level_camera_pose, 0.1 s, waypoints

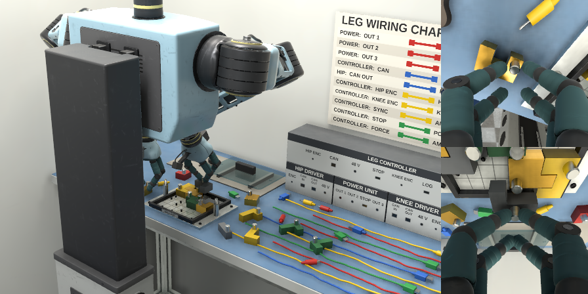R -33 711 1607, 28 88 38, -78 -1 62, 5, tips 18 -10 130, 19 11 130, -19 4 130, -19 -6 130. L -206 751 1619, -1 100 -5, 98 0 -20, 16, tips 19 16 131, 19 -16 131, -19 -16 131, -19 16 131. Base. Camera 787, 0 37 93, 100 -1 0
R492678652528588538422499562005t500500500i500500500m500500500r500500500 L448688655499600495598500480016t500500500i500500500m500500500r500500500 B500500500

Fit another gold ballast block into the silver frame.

R491678652528588537422499562000t500521488i500468479m500470478r500530479 L448688655499600494598500479017i500499500m500499500r500501500 B501500500
